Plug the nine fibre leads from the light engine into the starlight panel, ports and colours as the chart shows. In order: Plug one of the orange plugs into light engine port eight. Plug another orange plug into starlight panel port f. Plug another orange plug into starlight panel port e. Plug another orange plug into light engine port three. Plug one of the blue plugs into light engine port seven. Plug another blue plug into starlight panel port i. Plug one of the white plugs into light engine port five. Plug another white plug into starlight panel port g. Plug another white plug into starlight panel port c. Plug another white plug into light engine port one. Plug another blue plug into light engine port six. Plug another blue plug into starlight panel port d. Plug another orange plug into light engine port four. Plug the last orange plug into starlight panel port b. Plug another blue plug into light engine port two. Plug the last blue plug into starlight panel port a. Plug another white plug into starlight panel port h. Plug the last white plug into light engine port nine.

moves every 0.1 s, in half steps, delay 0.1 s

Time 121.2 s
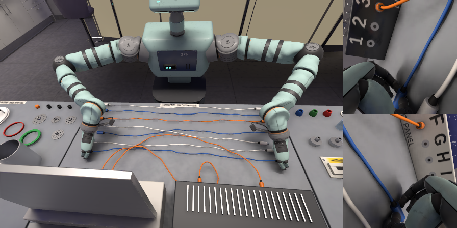C548 R400655340458591501498500400003t515527590i516549591m506536559e373598419 L595656322542591496511500599003t515472589i516451591m505463559e626590401

Rt501510496i501490495m500500497 Li501510496
L498500502t501490496i501510495m500500497
Rm500500497
L500498502
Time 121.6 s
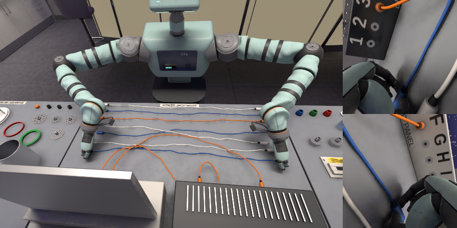C548 R400655340458591501498500400003t515527590i515549591m506536556e373598419 L595656322542591496511500599002t515472590i517451591m505463556e625590401

Lm500500498
Rm500501498
R498498502
Lm500499498
hold
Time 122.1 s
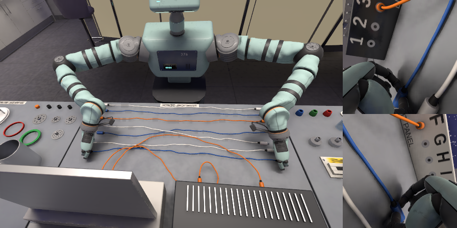C548 R400655340458591501498500400004t515527590i515549591m506537553e373598419 L595655322542591496511500599003t514472590i517451591m505462553e626590401

R500498502
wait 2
Rt501506497i501494497
Rt500501500i500499500
Rt500499500i500501500
Rt500498500i500502500
Rt500497500i500503500 Lt502491496
Rt500497500i500503500
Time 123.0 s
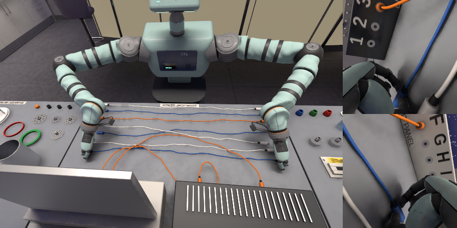C548 R400655340458591501498500400006t514525590i515550592m506537553e373598419 L595655322542591496511500599003t514472590i517451591m505462552e626590401

Rt500497500i500504500
Rt500499500i499503500m500499504
Rm500500505
R500498502m500500505
